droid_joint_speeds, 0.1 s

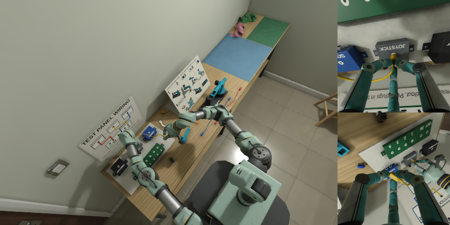R joints 71 30 -55 113 -152 112 174, 547 -65 1015, 41 35 -85, 64 55 53, 16, tips 0 -21 147, 13 6 149, -12 6 149. L joints 86 2 -88 25 -125 93 110, 717 114 903, 17 -1 -99, -41 91 -7, 8, tips 0 12 147, 11 -6 146, -10 -6 146. Torso joints 355. Base. Camera 142 212 2069, 41 -34 -85, -75 -65 -10

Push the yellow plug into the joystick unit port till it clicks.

[0.00, 0.00, 0.00, 0.00, 0.00, 0.00, 0.00, 0.99, 0.000, 0.000, 0.000, 0.000, 0.000, 0.000, 0.000, 0.000, 0.000, -0.01, -0.02, 0.00, -0.05, 0.00, -0.02, -0.02, 0.94, 0.000, 0.000, 0.000, 0.000, 0.000, 0.000, 0.000, 0.000, 0.000, 0.000, 0.000, 0.000, 0.00]
